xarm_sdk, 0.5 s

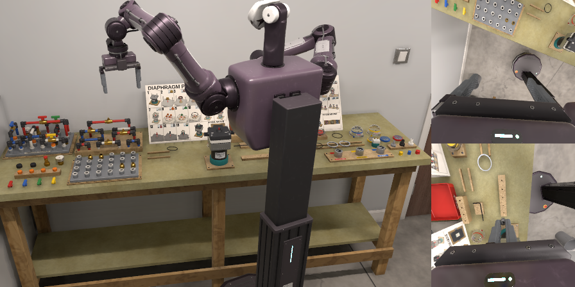R 398 -148 213, 0 -1 -100, -97 24 0, 10. L 314 467 497, 0 0 -100, 0 -100 0, 110. Base. Camera -1135 756 1064, 80 -36 -49, -41 -91 0
right.set_servo_cartesian([398.4, -147.8, 212.9, -179.9, -0.4, -103.6])
right.set_gripper_position(74)
left.set_servo_cartesian([314.3, 466.5, 496.6, 179.9, 0.2, 0.0])
left.set_gripper_position(850)
base.move(0.0, 0.0, 0.0)

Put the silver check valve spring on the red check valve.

right.set_servo_cartesian([420.0, -25.0, 234.9, -180.0, -0.2, -83.9])
right.set_gripper_position(3)
left.set_servo_cartesian([314.0, 466.9, 496.4, 180.0, 0.1, 0.0])
base.move(-0.1, 0.0, 0.0)
